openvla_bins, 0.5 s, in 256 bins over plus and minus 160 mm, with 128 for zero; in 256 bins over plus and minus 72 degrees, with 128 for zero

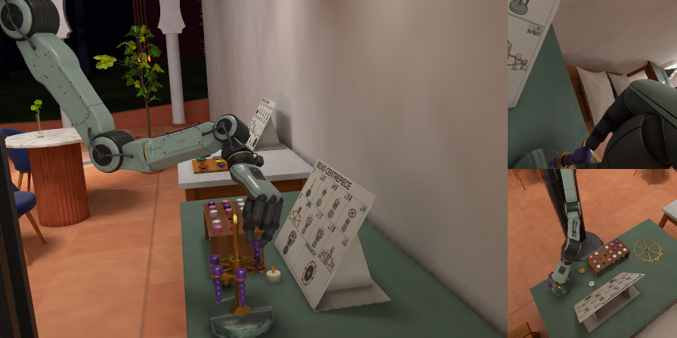R 6 154 1095, -17 99 0, 68 12 -72, 8, tips 19 37 149, 21 75 150, 9 53 81, -13 50 72. Camera 594, -5 -97 -23

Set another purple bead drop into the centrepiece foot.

128 147 133 128 128 128 0 128 128 128 128 128 128 128 128 128 128 128 128
